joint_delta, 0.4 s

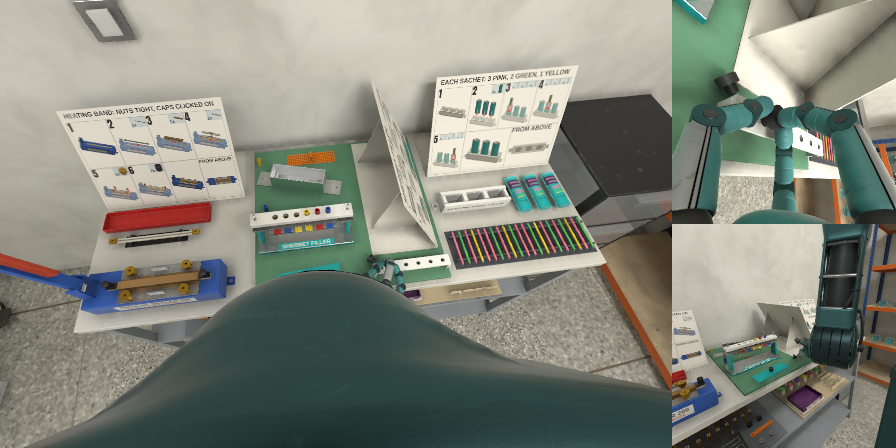R joints 67 -22 104 57 -81 -14, 355 -180 72, 86 -40 -33, -22 -85 47, 12, tips 0 -21 152, 3 1 145, -16 9 151. Torso joints 747. Base. Head -7 62. Camera 94 -8 823, 47 -6 -88, -12 -99 0

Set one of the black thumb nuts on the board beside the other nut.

R500500497500501498489t500499500i500500500m501500500
